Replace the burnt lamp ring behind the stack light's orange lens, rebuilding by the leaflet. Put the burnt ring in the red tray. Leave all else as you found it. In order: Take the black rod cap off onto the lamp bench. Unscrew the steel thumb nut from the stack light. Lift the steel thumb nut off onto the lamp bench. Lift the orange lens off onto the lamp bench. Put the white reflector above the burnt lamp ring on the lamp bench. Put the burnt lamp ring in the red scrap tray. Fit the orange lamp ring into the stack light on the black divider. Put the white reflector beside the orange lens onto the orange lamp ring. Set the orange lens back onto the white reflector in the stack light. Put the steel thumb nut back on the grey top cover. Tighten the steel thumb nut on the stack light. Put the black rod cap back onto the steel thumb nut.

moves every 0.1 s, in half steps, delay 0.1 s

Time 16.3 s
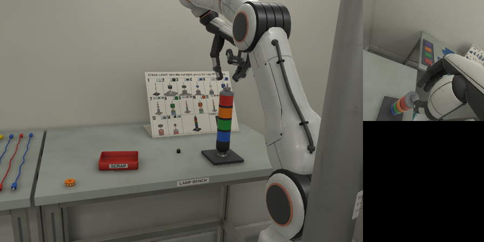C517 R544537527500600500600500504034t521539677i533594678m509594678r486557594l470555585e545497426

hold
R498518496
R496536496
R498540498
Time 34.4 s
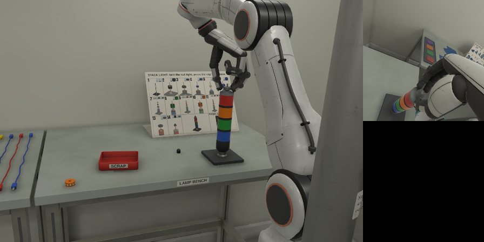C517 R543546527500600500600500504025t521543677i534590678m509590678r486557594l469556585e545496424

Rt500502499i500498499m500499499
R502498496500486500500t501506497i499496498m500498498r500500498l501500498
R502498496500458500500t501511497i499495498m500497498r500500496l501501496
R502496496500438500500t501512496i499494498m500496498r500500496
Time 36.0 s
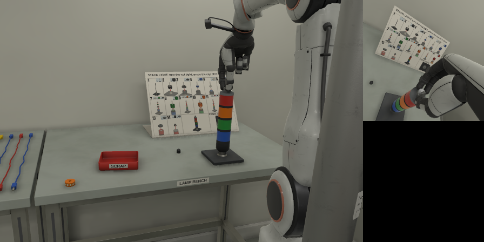C517 R544546527502600499489501599017t522549676i534587678m508586677r486559580l469559573e561482391

R502496498502444502500
R502496498500442504500
R502496498500440502500
R502496498500436502500
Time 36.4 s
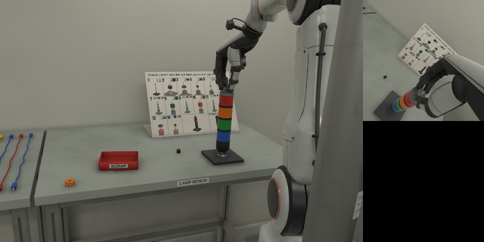C517 R544546527501600500448500586017t521549676i534587678m509587677r486560580l469559573e563483397

R502496498498432502500
R502496500498428502500
R502496498498426502500
R502496498498424502500
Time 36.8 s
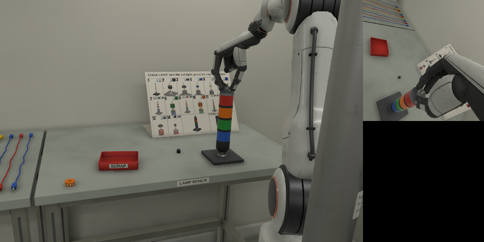C517 R544546527501600502413500549017t521549676i534587678m509587677r486560580l469559573e566487411

R502498498496432500500t500508498i499495499m500496499
R500498498496460500500t500502500i500499500m500499500
Rt500499500i500501500m500501500
Rt500499500m500502500
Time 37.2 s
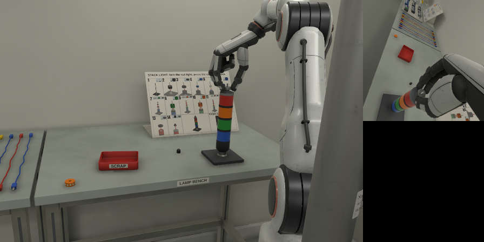C517 R544546527500600502400500505018t521548676i534587678m509587678r486560580l469559573e568496428

R500498496498508500500t500499500i500502500m500502500
R500498496498536500500t500498500i500503500m500502500
R500496496500564500500t500497500i500503500m500503500
R500496494502574500500r500500501l500500501
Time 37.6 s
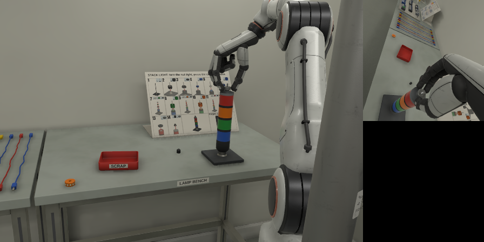C517 R544546527500600500401500510022t521546676i534589678m509589678r486560580l469559573e567494425

R498496496502574500500r500499502l500499502
R498496496504572500500t500498500i500501500r500496504l500500504
R498496496504572500500r500498508l500498505
R498496496504566500500t500498500r500499507l501497507
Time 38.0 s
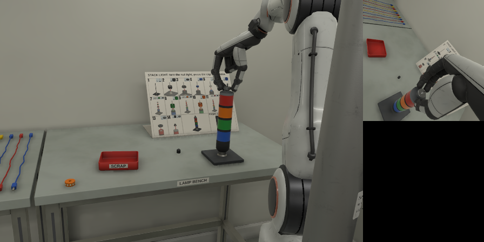C517 R544546527500600498425501566027t521543676i534592678m509592678r486558582l469559575e565486407

R500496498504560498500r500499505
R498496498504558498500r500500503l501498504
R498496498504558498500r500500503l501500503
R498496498504556498500r500500503
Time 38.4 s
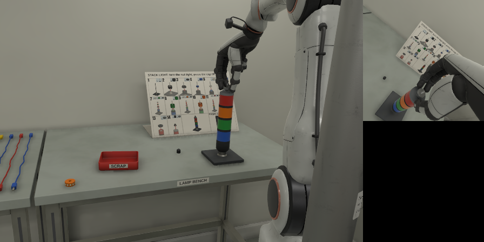C517 R544546527499600499464501593029t521541676i534592678m509592678r486556590l469556582e562482395

R498498498502556498500r500500503
R498498498500554498500l500500501
R498498500500556498500r500501501
R498496500502562498500
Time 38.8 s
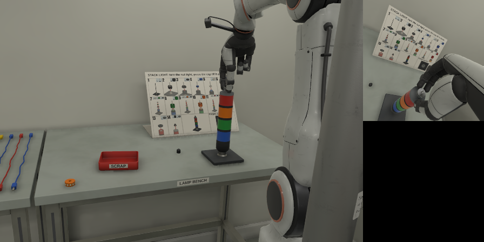C517 R544546526499600499505501600029t521541676i534592678m509592678r486556594l470556584e561482391

R498498500500568496500
R498498500498570496500
R498498502498576498500
R498498502500582498500
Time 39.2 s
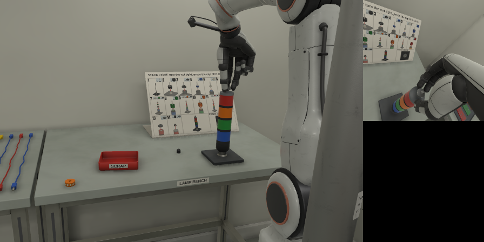C517 R544545526499600500553500585029t521541676i534592678m509592678r486557594l470556585e558483396

R498500502498584498500t501501500i500498500m500499500
R498502500496578498500t501503500r500500499l500500499
R498502500496570498500t500501500i500499500l501500500
R500502500496566500500t500503499i500497499m500498499l501500499
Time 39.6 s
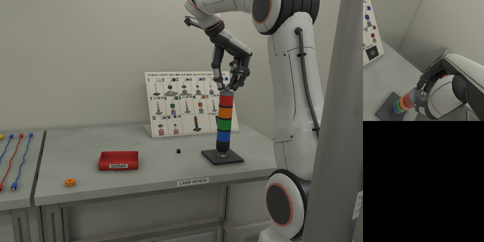C517 R543545527500600501592500539027t521543676i534591678m509591678r486557594l470556585e550488412

R500502500498550500500t500501500i500497500m500498500l500499500
Rt500502500i500495500m500496500
R500500498496504500500t500502501i500496500m500496501r500500501
Ri500496500m500496500
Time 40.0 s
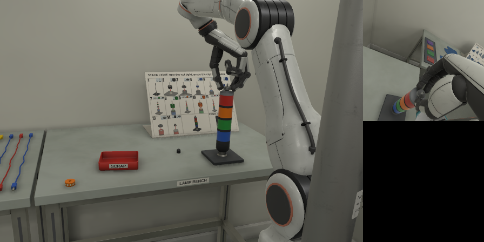C517 R543545527500600501600500505022t521545676i534587678m509589678r486557593l470555584e546495423

R500498498498482500500t500503500i499500500m500497500
R500498496500454500500t500503499i499498499m500499499r500500499l501501500
R500498496502436500500t501508497i499495498m500497498r500500496l501501497
R500496496502428500500t501512496i499492497m500495497l501501496
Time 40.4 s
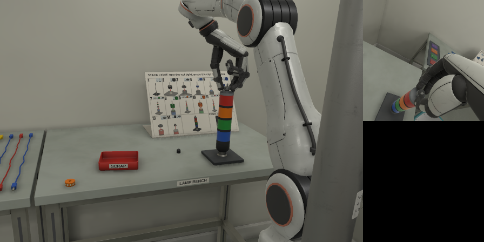C517 R543546527500600498598500521019t522546677i533586678m509586678r486557594l470555584e547492419

R500496496502418500500r500500496
R502496496504414502500i499493498m500496499r500500496l501501496
R502494494504416502500r500500496
R502494494504422502500t500511497r499501496l500501497
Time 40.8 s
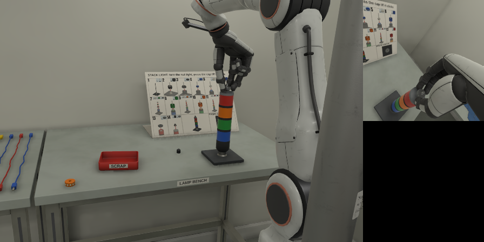C517 R543546527501600497569501572017t522547676i534585678m509585677r486557589l470556580e555484402

R500496496504426502500r499501496l500501497
R502496496504432502500
R502496496504438502500i498492498m500495498r500501496l500501497
R502496496504442504500
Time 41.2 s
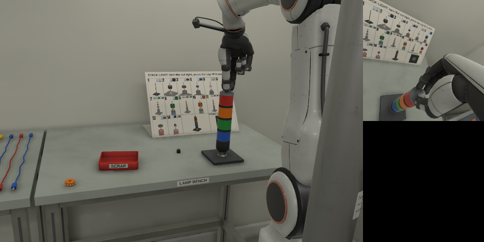C517 R544546527502600498520502598016t522548676i534586678m509585678r486558584l470558576e560482392

R502496496502444504500r500502497l500501497
R502496496502444502500
R502496496502446502500
R502496496500444502500r499502499
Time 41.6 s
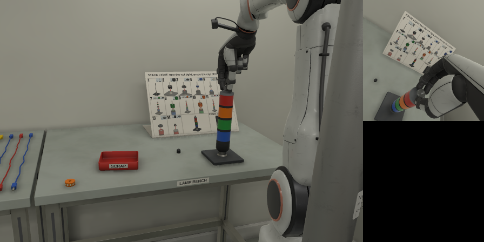C517 R544546527502600500476501597017t522548676i533586678m509585678r486559580l469559572e562482392

R502496498500442502500
R502498498500440502500
R502498498500434502500
R502496498498430502500
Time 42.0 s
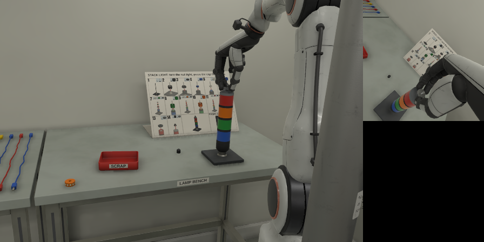C517 R544546527502600501437500578017t522548676i533586678m509585678r485561579l469559572e563484400

R502498498498428502500
R502498498498426502500
R502498498496424502500
R502498498496438502500t500506499i500495499m500497499
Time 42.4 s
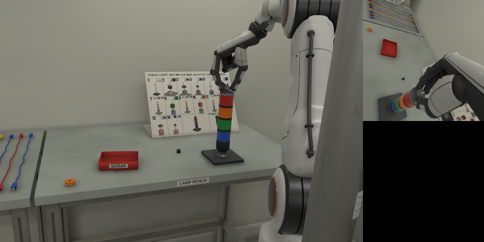C517 R544546527501600502406500533017t521548676i533586678m509585678r485561579l469559572e566490417

R502498496496466500500t500501500i500499500m500499500
Rt500499500i500501500m500501500
Rt500499500i499502500m500501500
R500498496498512500500t500498500i500502500m500502500
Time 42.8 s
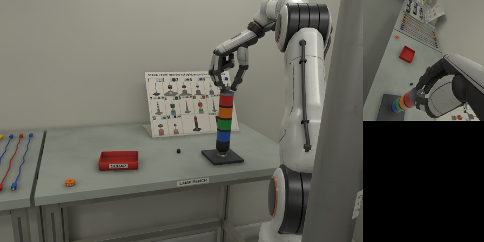C517 R544545527500600501400500504019t521547676i534587679m509587678r485561579l469559572e568496428

R500498496498542500500t500497500i500502500m500502500
R500498496500568500500t500497499i500503499m500503499
R500498496502576500500t501499500
R500496496504574500500i500502500
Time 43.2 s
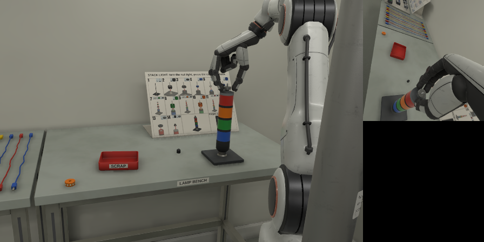C517 R544546527501600499403501525024t521544676i534589679m509590678r485561579l469559572e567491419

R500496496504574500500i500502500m500501500r501499501l500499501
R498496496504572500500t500499500r501499502l499499502
R498496498504566500500t500498500r501497509l500497508
R498496498504560500500l501498507
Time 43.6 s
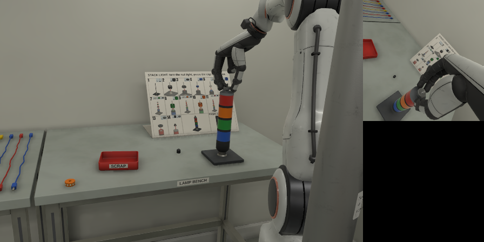C517 R544546527500600498436501577027t522544676i533592678m509591677r486560580l468558573e564484402

R498496498504556498500r499499504l501500503
R496496498504556498500t500499500r499500503l501500502
R498496498502556498500r499500503l501500502
R498498498502556498500
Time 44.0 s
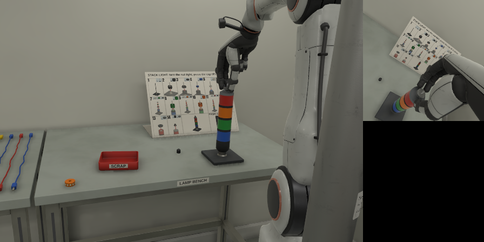C517 R544546527500600499476501597029t522542676i533593678m509592677r486558588l469557579e562482393

R498498498502556498500r500500503l500500502
R498498500502558498500r500500503l500500502
R498496500500562498500l500500502
R498498500500568498500
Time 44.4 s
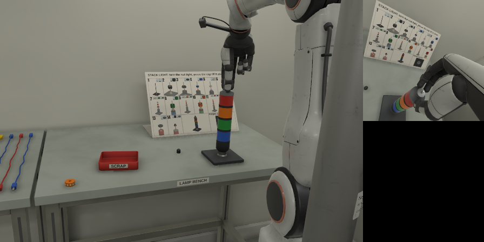C517 R544546526500600500519500598030t521541676i533593678m509592677r486557592l469556583e560482391

R498500500500572498500l501499501
R498498502500576498500l501499501
R498500502498584498500
R496500502498586498500t500499500i500501500m500501500
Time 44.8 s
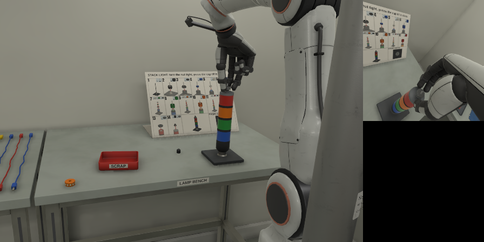C517 R544545526499600500561500580030t521541676i533593678m509592677r486558593l469556584e556483399

R496502502496576500500t500503500i500499500m500499500r500500499
R498502500496570500500t500501500i500498500r500499500
R500502500496566500500t500503500r500500499l500500499
R500502500498544500500t500499500i501500500r500500501l501500500
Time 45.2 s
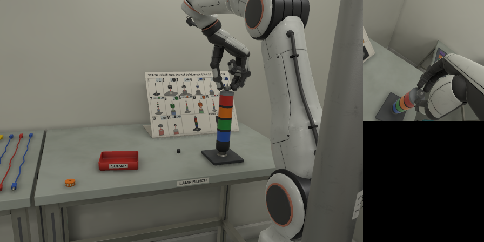C517 R543545527500600501597500524027t522543676i533592678m509591677r486557593l470555584e548491417

R500502498t500501500i500499500r500500501
Rt500499500l500500501
Rt500502500m500499500r500500499l500500499
Rt500499500m500500501r500500499l500500501
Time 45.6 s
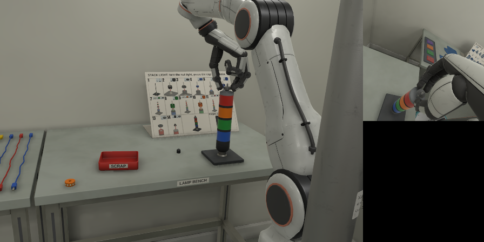C517 R543545527500600500600500504026t522543676i534590678m509591677r486557594l470555584e546495424

Rt500503500i500496500m500496500r500500501l501500500
R502496500m500495500r500500501
Rt500503501i500496500m500495500
R500498498498498500500t500503500i500501500m500497500
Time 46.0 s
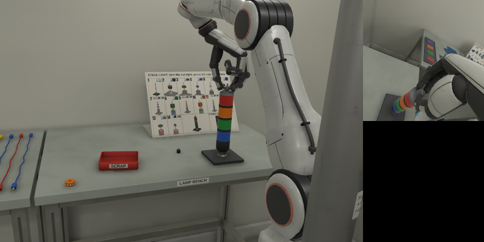C517 R543545527500600500600500505021t522545676i534588678m509587678r486557594l470555585e546496424

R500498496498476498500t500500499i500499500m500499500
R500498496500450500500t500505498i499497499m500497498r500500498l500500498
R500496496502436500500t500510497i499494498m500495497r500500496l500500496
R502496496502426500500t500512497i499493498m500495498r500500496l501500496
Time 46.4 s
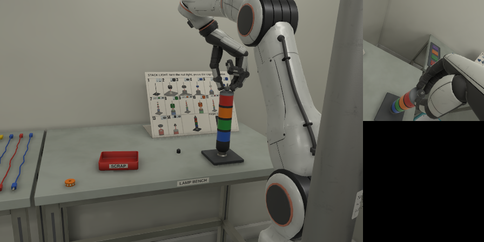C517 R543545527501600498597500523019t522546676i534587678m509586678r486557594l470555584e547492419

R502496496504418502500r500500496l501501496
R502496496504414502500r500500496l501501496
R502496496504418502500r500501496
R502496496504424502500r500501496l500501497
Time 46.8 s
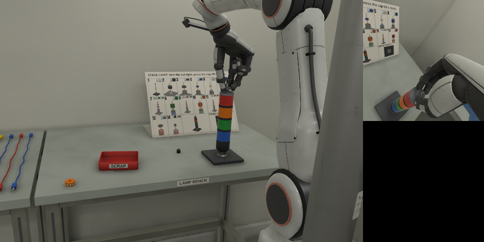C517 R543546527501600498567501574017t522547676i534586678m509585677r486557588l470556579e555484401

R502496496504426502500m499495498r500501496l500501497
R502496496504434502500
R502496496504440502500r499501497l500501497
R502496496504444502500
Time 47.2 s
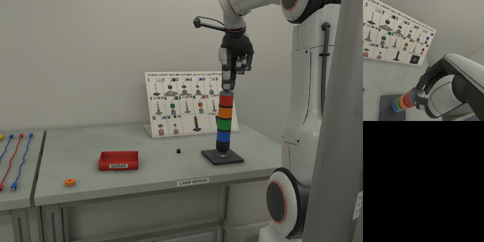C517 R544546527502600498517501598017t522548676i534586678m508585677r486558583l470558575e560482392

R502496498502446502500r499502498l500501498
R502496498502444502500
R502496498502442504500
R502496498500444504500r500502498
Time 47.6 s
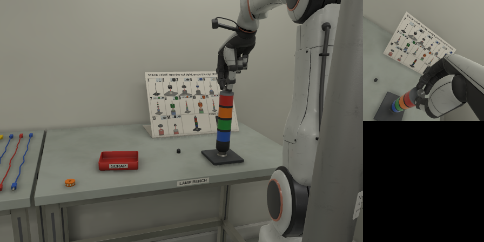C517 R544546527502600500475501597017t522548676i534586678m508585677r485559581l469559572e562482392

R502496498500444502500
R502496498500438502500
R502498498498432502500
R502498498498430502500
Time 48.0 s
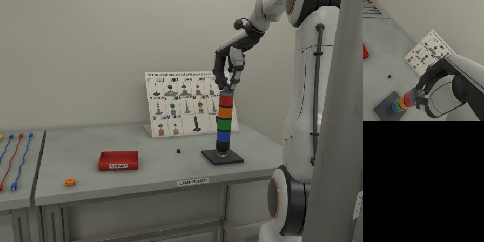C517 R544545527502600501435500576017t522548676i534586678m508585678r486561579l469559572e564484401

R502498498498428502500
R502498498498426502500
R502498498496424502500
R502498498496440502500t500505499i499497499m500497499
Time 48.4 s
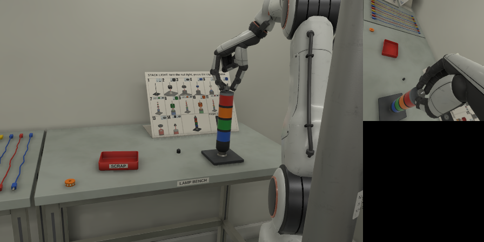C517 R544545527501600502405500531017t522548676i534586678m508585678r486561579l469559572e567490418

R500498498496472500500t501500500i500499500m500499500
Rt500499500i500501500m500501500
Rt500499500i500502500m500502500
R500498496498518500500t500498500i500502500m500503500
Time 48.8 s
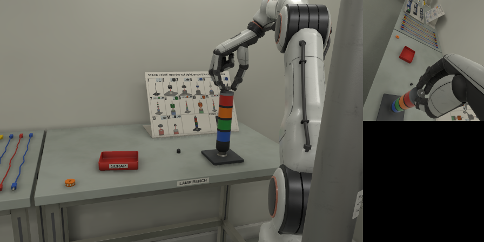C517 R544545527500600501400500504019t522546676i534587678m508586678r486561579l469559572e568497429

R500498496500550500500t500497500i500503500m500503500
R500496494500570500500m500503500
R500496494502576502500i500502500m500503500r500499502l500499502
R498496496504574500500t499498500m501502500r500497509l501497507
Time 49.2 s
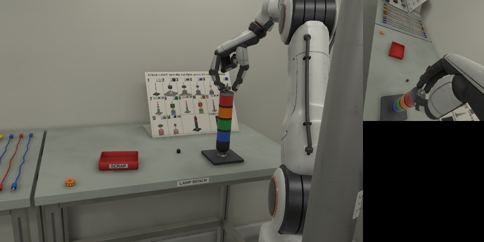C517 R544545527501600499406501534025t522544676i534591678m508590678r486561579l469559572e567491419

R498496496504574500500r500499507l501498505
R498496496504570500500r500499504l501497505
R500496498504564500500t500499501r500500503l501499506
R498496498504558498500m500501500r500501504
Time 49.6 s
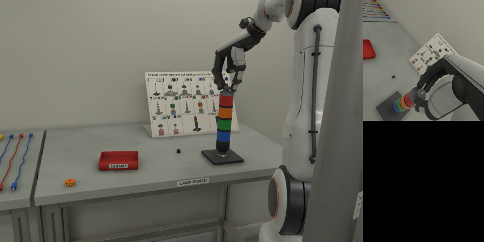C517 R544546527500600498438501579028t521542676i534592678m509592678r486559587l469556578e564484401

R498496498504556498500r500500503l500501504
R498496498504558498500r500500503
R498498498502558498500r500499502
R496498498502558498500r500499502
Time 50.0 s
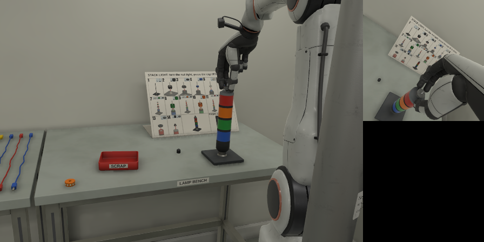C517 R544545527500600499478501598030t521541677i534592678m509592678r486559591l469556584e562482392

R498498498500556498500
R498498500500558498500r500499501
R498498500500564498500
R498498500500570498500
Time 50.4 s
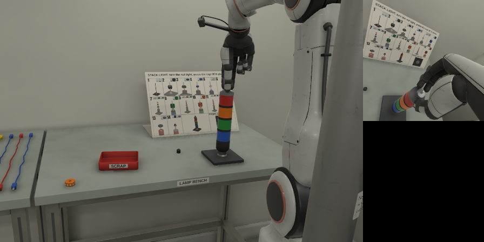C517 R544545527499600499522501598030t521541677i534592678m509592678r486558593l469556584e560482391

R498498502500574498500
R498500502498578498500
R498500500498584498500
R498500500498584498500t500501500i500499500m500498500
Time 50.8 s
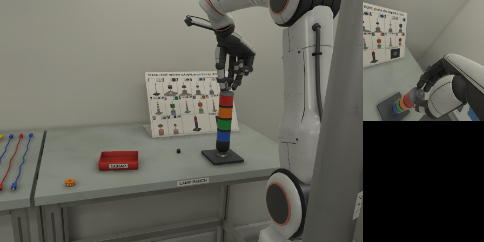C517 R544545527499600500570501571030t521541677i534592678m509592678r486557593l469556584e555484400

R498502502496576498500
R500502502496570498500
R500502500496560500500t500505500i500496500m500496500
R498502498496534500500t500506500i500494500m500495500
